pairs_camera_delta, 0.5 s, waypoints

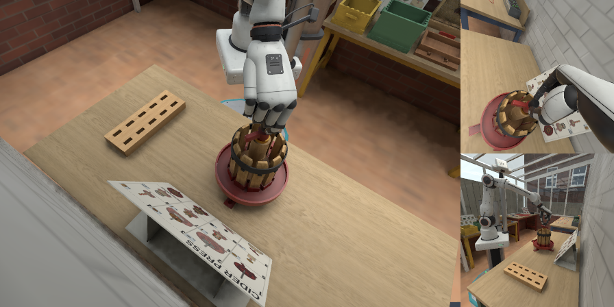R 94 -78 614, -8 54 84, 19 84 -51, 11, tips 22 43 176, 22 86 178, 10 64 89, -15 61 80, -31 59 72. Base. Camera 783, 8 -54 -84

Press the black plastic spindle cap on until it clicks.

position x=+0 y=+4 z=+7 grip=-11 thumb thumb_x=+2 thumb_y=+18 thumb_z=-5 index index_x=+3 index_y=-17 index_z=-5 middle middle_x=+0 middle_y=+0 middle_z=+0 ring ring_x=+0 ring_y=+1 ring_z=+0 little little_x=+1 little_y=+0 little_z=+1 | base forward=+0 left=+0 turn_left=+0.0
